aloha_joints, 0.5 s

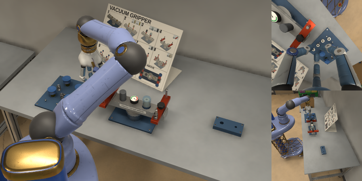R joints -96 -53 -90 117 -56 75 -44, 416 -144 195, -1 0 -100, 31 95 -1, 22, tips 0 -19 146, 16 9 146, -16 9 147. Torso joints 571. Base. Camera -682 -165 1145, 72 -10 -68, -13 -99 1
[-1.672, -0.929, -1.567, 2.036, -0.979, 1.312, -0.771, 0.15, 0.000, -0.019, 0.146, 0.016, 0.009, 0.146, -0.016, 0.009, 0.147, 0.571, 0.000, 0.000, 0.000]

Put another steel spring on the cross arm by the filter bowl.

[-2.025, -0.974, -1.697, 1.954, -1.044, 1.262, -0.632, 0.15, 0.000, -0.019, 0.146, 0.016, 0.009, 0.146, -0.016, 0.009, 0.147, 0.570, 0.000, 0.000, 0.000]
